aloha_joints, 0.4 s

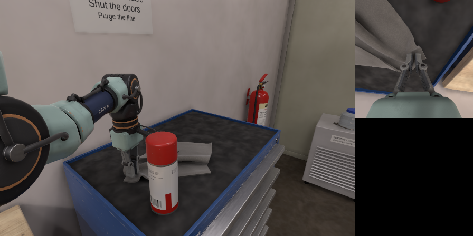R joints -30 -11 106 -1 -94 105, 238 136 23, 1 -1 -100, -97 -26 -1, 6. Torso joints 542. Base. Camera -19 -264 354, 70 62 -36, 66 -75 -2
[-0.529, -0.195, 1.843, -0.012, -1.644, 1.834, 0.06, 0.542, 0.000, 0.000, 0.000]

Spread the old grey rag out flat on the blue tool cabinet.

[-0.526, -0.193, 1.884, -0.001, -1.690, 1.822, 0.37, 0.542, 0.000, 0.000, 0.000]
